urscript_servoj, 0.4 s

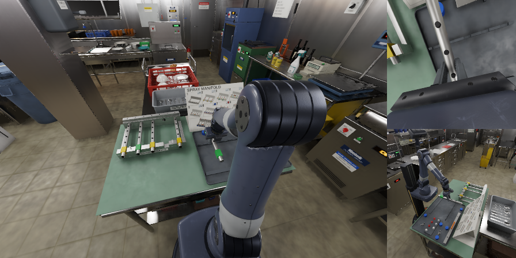R joints 12 19 104 4 42 -14, 466 -75 108, 25 -1 -97, 0 -100 1, 21. Torso joints 526. Base. Camera 21 135 656, 70 -16 -69, -22 -98 0
servoj([0.2081, 0.3399, 1.8171, 0.0678, 0.7313, -0.2498])
rq_move(206)
set_torso([0.526])
set_base([0.000, 0.000, 0.0000])

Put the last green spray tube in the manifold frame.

servoj([-0.0981, 0.4262, 1.6955, -0.0370, 0.7610, 0.1226])
rq_move(254)
